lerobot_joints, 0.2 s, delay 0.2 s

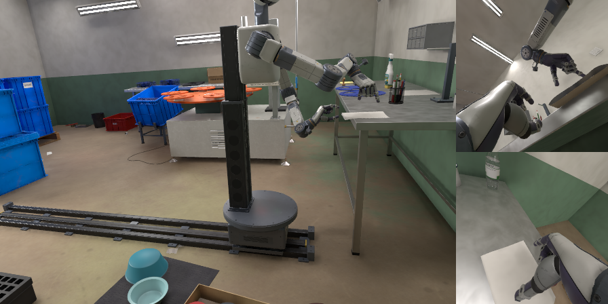R joints 61 -2 -72 79 19 -111 118, 581 58 886, 15 14 -98, 62 -78 -1, 72, tips 15 -12 123, 16 106 124, 6 44 74, -10 40 67, -21 39 60. L joints 14 31 -82 82 -104 -102 125, 439 169 801, 99 15 0, 0 0 -100, 23, tips 15 -20 124, 15 -73 125, 6 -44 74, -10 -40 66, -22 -39 59. Torso joints 687. Base. Camera 302 -1618 1146, -27 91 -30, 96 26 -7
{"right_j1.pos": 60.5, "right_j2.pos": -2.1, "right_j3.pos": -72.0, "right_j4.pos": 79.2, "right_j5.pos": 18.7, "right_j6.pos": -110.5, "right_j7.pos": 118.1, "right_grip.pos": 75, "right_thumb_x.pos": 15.1, "right_thumb_y.pos": -11.9, "right_thumb_z.pos": 123.0, "right_index_x.pos": 15.7, "right_index_y.pos": 105.7, "right_index_z.pos": 123.7, "right_middle_x.pos": 5.8, "right_middle_y.pos": 43.6, "right_middle_z.pos": 74.4, "right_ring_x.pos": -10.0, "right_ring_y.pos": 40.0, "right_ring_z.pos": 66.6, "right_little_x.pos": -21.5, "right_little_y.pos": 38.7, "right_little_z.pos": 60.1, "left_j1.pos": 14.4, "left_j2.pos": 31.4, "left_j3.pos": -81.8, "left_j4.pos": 81.8, "left_j5.pos": -104.3, "left_j6.pos": -102.1, "left_j7.pos": 125.2, "left_grip.pos": 24, "left_thumb_x.pos": 14.8, "left_thumb_y.pos": -20.2, "left_thumb_z.pos": 124.1, "left_index_x.pos": 15.1, "left_index_y.pos": -73.2, "left_index_z.pos": 125.3, "left_middle_x.pos": 6.4, "left_middle_y.pos": -43.5, "left_middle_z.pos": 74.4, "left_ring_x.pos": -10.1, "left_ring_y.pos": -40.3, "left_ring_z.pos": 65.8, "left_little_x.pos": -21.6, "left_little_y.pos": -39.4, "left_little_z.pos": 59.1, "t1.pos": 686.8, "forward.pos": 0.0, "left.pos": 0.0, "turn_left.pos": 0.0}

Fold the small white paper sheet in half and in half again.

{"right_j1.pos": 60.5, "right_j2.pos": -1.2, "right_j3.pos": -76.1, "right_j4.pos": 78.8, "right_j5.pos": 20.8, "right_j6.pos": -107.8, "right_j7.pos": 121.4, "right_grip.pos": 74, "right_thumb_x.pos": 15.4, "right_thumb_y.pos": -11.4, "right_thumb_z.pos": 122.6, "right_index_x.pos": 15.7, "right_index_y.pos": 105.9, "right_index_z.pos": 124.1, "right_middle_x.pos": 6.2, "right_middle_y.pos": 44.2, "right_middle_z.pos": 75.2, "right_ring_x.pos": -10.5, "right_ring_y.pos": 39.9, "right_ring_z.pos": 65.8, "right_little_x.pos": -21.6, "right_little_y.pos": 38.9, "right_little_z.pos": 59.7, "left_j1.pos": 14.4, "left_j2.pos": 31.4, "left_j3.pos": -81.8, "left_j4.pos": 81.6, "left_j5.pos": -104.3, "left_j6.pos": -102.1, "left_j7.pos": 125.3, "left_grip.pos": 24, "left_thumb_x.pos": 15.0, "left_thumb_y.pos": -20.1, "left_thumb_z.pos": 124.0, "left_index_x.pos": 14.5, "left_index_y.pos": -72.7, "left_index_z.pos": 125.2, "left_middle_x.pos": 6.3, "left_middle_y.pos": -43.5, "left_middle_z.pos": 73.7, "left_ring_x.pos": -10.1, "left_ring_y.pos": -40.3, "left_ring_z.pos": 65.6, "left_little_x.pos": -21.4, "left_little_y.pos": -39.6, "left_little_z.pos": 58.4, "t1.pos": 687.2, "forward.pos": -0.1, "left.pos": 0.0, "turn_left.pos": 0.0}
